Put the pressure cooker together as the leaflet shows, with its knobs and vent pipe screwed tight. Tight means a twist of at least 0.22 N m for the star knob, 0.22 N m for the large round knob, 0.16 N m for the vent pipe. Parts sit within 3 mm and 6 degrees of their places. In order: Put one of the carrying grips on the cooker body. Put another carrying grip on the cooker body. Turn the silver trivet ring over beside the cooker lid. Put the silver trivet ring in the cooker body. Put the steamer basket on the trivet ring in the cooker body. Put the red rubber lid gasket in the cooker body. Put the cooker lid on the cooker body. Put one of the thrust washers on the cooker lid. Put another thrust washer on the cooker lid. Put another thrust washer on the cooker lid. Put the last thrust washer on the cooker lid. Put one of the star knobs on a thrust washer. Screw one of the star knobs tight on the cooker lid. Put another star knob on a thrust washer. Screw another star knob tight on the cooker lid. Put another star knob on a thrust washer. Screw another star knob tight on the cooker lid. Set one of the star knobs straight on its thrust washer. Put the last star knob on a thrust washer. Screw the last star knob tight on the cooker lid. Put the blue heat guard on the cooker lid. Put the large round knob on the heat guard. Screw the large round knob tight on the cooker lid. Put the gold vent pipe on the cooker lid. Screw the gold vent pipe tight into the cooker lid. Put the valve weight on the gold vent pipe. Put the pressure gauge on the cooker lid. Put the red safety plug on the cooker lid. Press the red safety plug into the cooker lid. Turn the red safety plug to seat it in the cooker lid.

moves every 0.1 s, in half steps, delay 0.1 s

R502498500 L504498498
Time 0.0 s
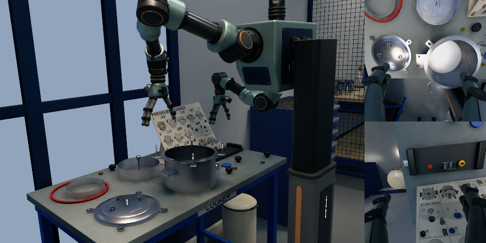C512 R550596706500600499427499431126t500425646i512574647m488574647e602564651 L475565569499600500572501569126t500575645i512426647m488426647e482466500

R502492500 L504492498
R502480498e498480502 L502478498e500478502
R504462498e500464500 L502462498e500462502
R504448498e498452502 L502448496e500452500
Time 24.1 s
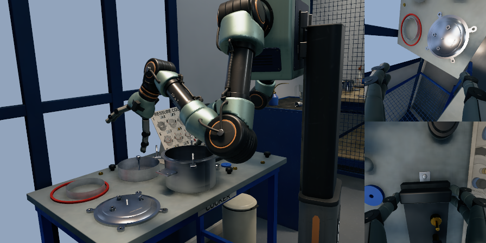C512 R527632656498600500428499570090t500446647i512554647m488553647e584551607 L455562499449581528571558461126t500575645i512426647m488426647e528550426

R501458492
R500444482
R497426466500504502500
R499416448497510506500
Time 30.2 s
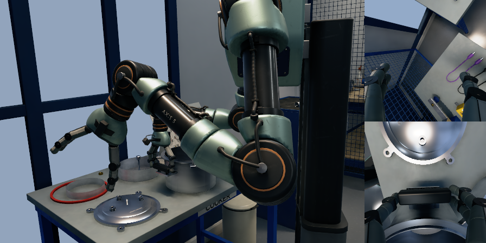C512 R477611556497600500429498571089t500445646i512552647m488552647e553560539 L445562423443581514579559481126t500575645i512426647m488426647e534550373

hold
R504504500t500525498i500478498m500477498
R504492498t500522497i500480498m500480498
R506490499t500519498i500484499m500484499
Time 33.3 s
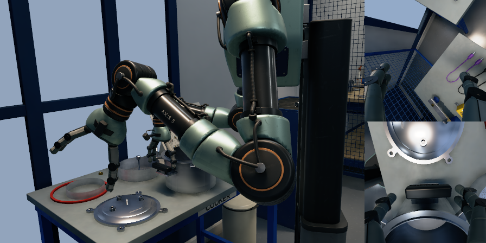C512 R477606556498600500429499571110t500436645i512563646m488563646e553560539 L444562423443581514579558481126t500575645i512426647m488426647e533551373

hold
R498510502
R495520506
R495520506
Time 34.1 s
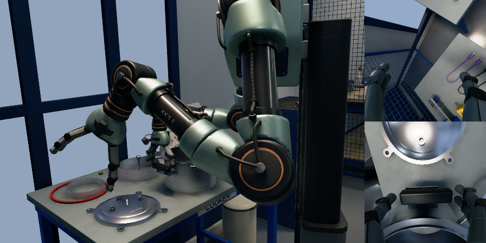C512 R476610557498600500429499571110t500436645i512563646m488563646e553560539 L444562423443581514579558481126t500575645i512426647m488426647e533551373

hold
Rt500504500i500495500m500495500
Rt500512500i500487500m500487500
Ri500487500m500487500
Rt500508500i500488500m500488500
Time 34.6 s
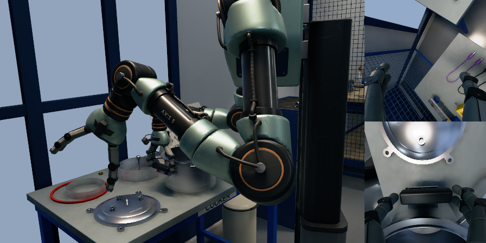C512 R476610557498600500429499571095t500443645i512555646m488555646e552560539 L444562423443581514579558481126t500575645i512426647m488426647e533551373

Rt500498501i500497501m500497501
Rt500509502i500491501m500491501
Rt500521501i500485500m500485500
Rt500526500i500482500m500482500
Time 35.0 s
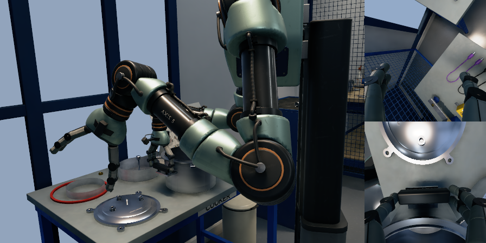C512 R476610557498600500429499571092t500443646i512551647m488551647e552560539 L444562423443581514579558481126t500575645i512426647m488426647e533551373

Rt500528499i500478499m500478499
Rt500528498
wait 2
R504486500
R506474499
R510472495
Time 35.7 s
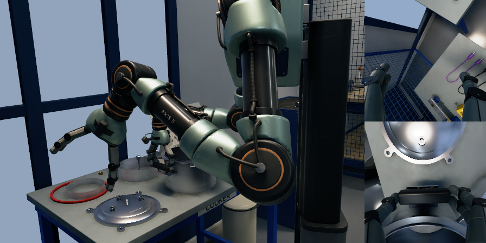C512 R476608557499600500429499571090t500444646i512551647m488551647e552560539 L444562423443581514579558481126t500575645i512426647m488426647e533551373

R512480495
R510488497
R504494498
hold
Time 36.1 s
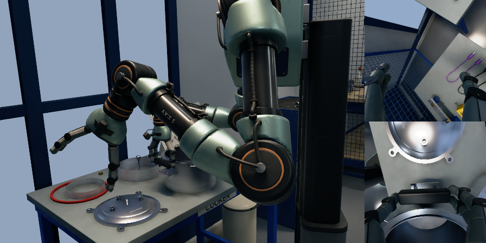C512 R478605556498600500429499571090t500444646i512551647m488551647e554560539 L444562423443581514579559481126t500575645i512426647m488426647e533551373

hold
R500508500
R498518500
R500520502
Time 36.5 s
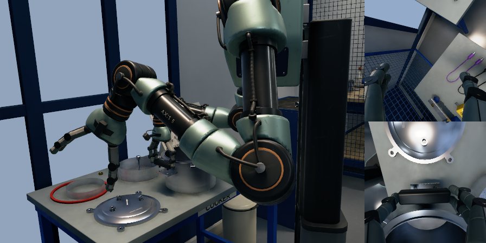C512 R478607556499600500429499571090t500444646i512551647m488551647e554560539 L444562423443581514579558481126t500575645i512426647m488426647e533551373

R502516502
R502514500
R502510500
R502506500
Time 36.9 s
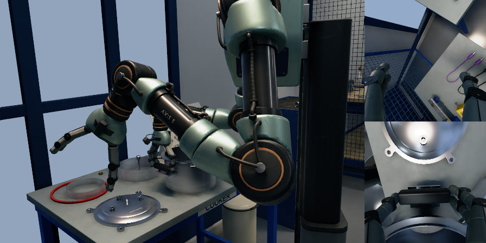C512 R477610556498600500429499571090t500444646i512551647m488551647e554560539 L444562423443581514579558481126t500575645i512426647m488426647e533551373

hold
R502502500
hold
hold
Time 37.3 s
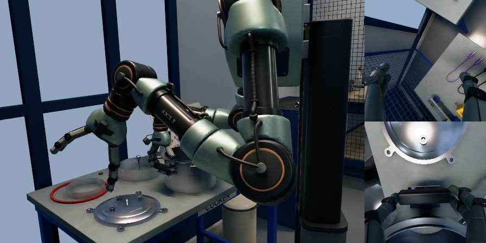C512 R477610556498600500429499571090t500444646i512551647m488551647e554560539 L444562423443581514579559481126t500575645i512426647m488426647e533551373

R502500500
R502496500
hold
R504498502
R504500502
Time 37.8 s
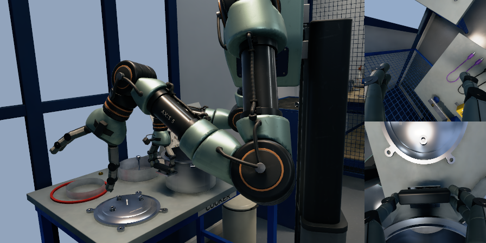C512 R477610556498600500429499571090t500444646i512551647m488551647e554560538 L444562423443581514579558481126t500575645i512426647m488426647e533551373

R504502500
R502502500
R502502500
hold
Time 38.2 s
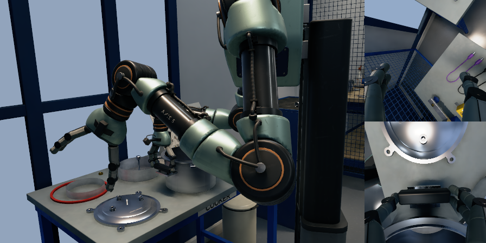C512 R478611556498600500429499571090t500444645i512551647m488551647e554560539 L444562423443581514579559481126t500575645i512426647m488426647e533551373

hold
R502504500
R502508500
R502508500
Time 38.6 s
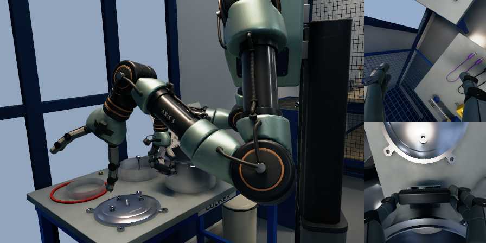C512 R478611556499600500429499571090t500444645i512551647m488551647e554560539 L444562423443581514579558481126t500575645i512426647m488426647e533551373

R500510500
R500510500
R502510498
hold
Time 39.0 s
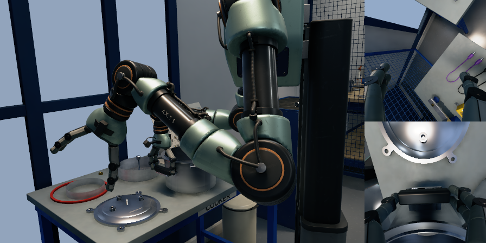C512 R478613556498600500429499571090t500444645i512551647m488551647e554560539 L444562423443581514579559481126t500575645i512426647m488426647e533550373

hold
hold
hold
R502504498
R502500498
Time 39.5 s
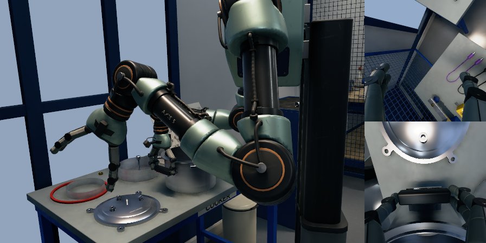C512 R478613556498600500429499571090t500444645i512551647m488551647e554560539 L444562423443581514579559481126t500575645i512426647m488426647e533551373

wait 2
R502500498
hold
Rt500520500i500483499m500483499
Rt500507500i500494500m500494500
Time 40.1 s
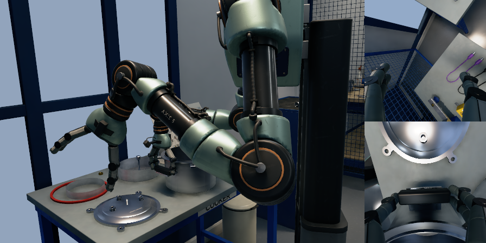C512 R478613556499600500429499571090t500444645i512551647m488551647e554560539 L444562423443581514579559481126t500575645i512426647m488426647e533551373

Rt500499500i500501500m500501500
Rt500498500i500502500m500502500
Rt500497500i500503500m500503500
Rt500496500i500504500m500504500
Rt500493500i500509500m500509500
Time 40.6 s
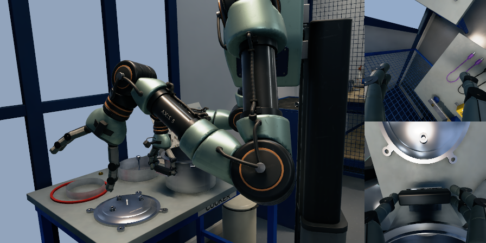C512 R478613556498600500429499571096t500441645i512554647m488554647e554561538 L444562423443581514579558481126t500575645i512426647m488426647e533551373

Rt500495500
hold
hold
Rt500501500
hold
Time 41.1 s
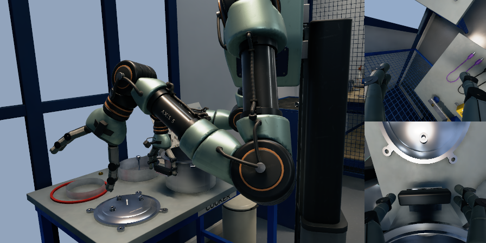C512 R478613556498600500429499571110t500435645i512562647m488563647e554561538 L444562423443581514579558481126t500575645i512426647m488426647e533551373

R502496500
R502486500
R502474500
R500456502
R491440505500498500500
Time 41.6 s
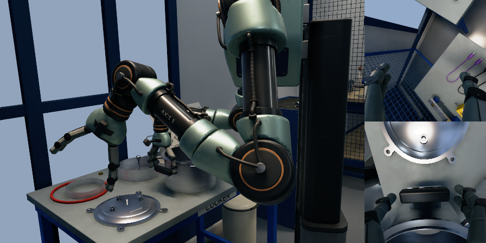C512 R478611556498600500429499571109t500436645i512562647m488563647e554560539 L444562423443581514579558481126t500575645i512426647m488426647e533551373

R468432519500492500500
R441434535500484500500
R421460547500476500500
R413488550500472500500
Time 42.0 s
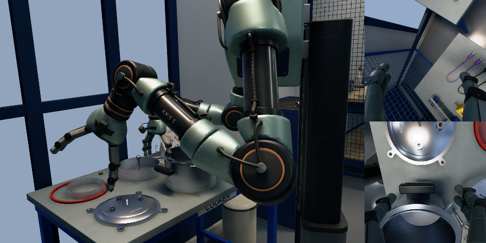C512 R471598560498600500425499567109t500436645i512562647m488563647e546558543 L444562423443581514579559481126t500575645i512426647m488426647e533551373

R426514544500478500500
R443526535500484500500
R472530518
R491528505502496502500
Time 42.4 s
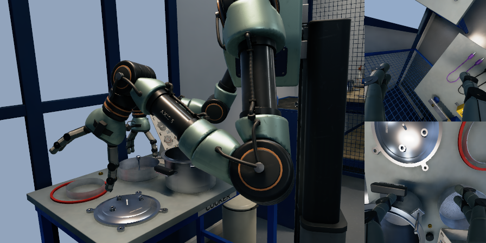C512 R455599569499600499416500554109t500436645i512562647m488563647e530552549 L444562423443581514579558481126t500575645i512426647m488426647e534550373

R502518498
hold
hold
hold
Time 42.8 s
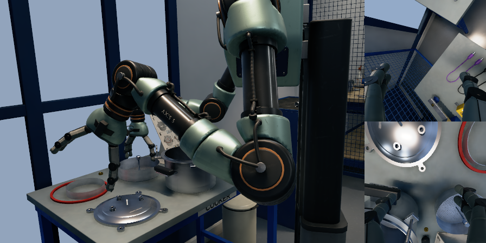C512 R454603570499600499415499552109t500436645i512562647m488563647e529552548 L444562423443581514579559481126t500575645i512426647m488426647e534550373

Rt500498500i500503500m500503500
Rt500487497i500513497m500513497
Rt500474490i500527491m500525491
Rt500468483i500530486m500532485
